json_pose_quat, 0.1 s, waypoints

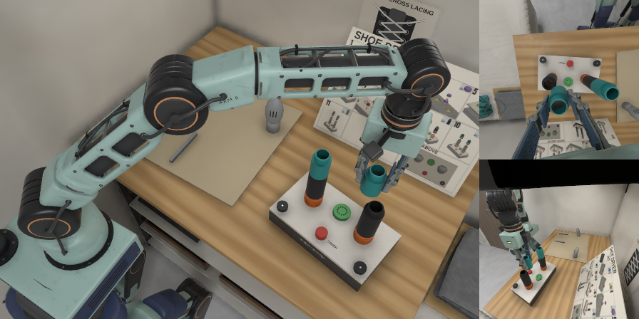R 403 -501 1054, 0 0 -100, -9 100 0, 41. Base. Camera -115 -528 1746, 49 33 -81, 52 -86 -4
{"arm": {"position": [0.403, -0.501, 1.054], "rotation": [0.001, -0.045, 0.999, 0.002], "gripper": 0.041}, "base": [0.000, 0.000, 0.000]}

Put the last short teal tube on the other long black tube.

{"arm": {"position": [0.384, -0.522, 1.048], "rotation": [0.000, -0.045, 0.999, 0.000], "gripper": 0.030}}
